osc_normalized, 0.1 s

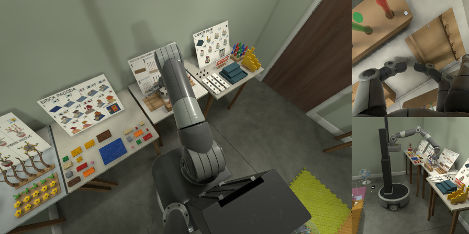R 691 -95 822, -10 17 -98, 43 89 11, 16, tips 0 -20 158, 30 124 157, 0 18 160, -30 125 157. Base. Head -25 60. Camera 0 129 1692, 45 -21 -87, -42 -91 0

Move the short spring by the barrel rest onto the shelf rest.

[-0.006, -0.002, -0.042, 0.000, 0.000, 0.000, 0.79, 0.000, 0.000, 0.000, 0.000, 0.000, 0.000, 0.000, 0.000, 0.000, 0.000, 0.000, 0.000, 0.000, 0.000, 0.000, 0.000, 0.000]
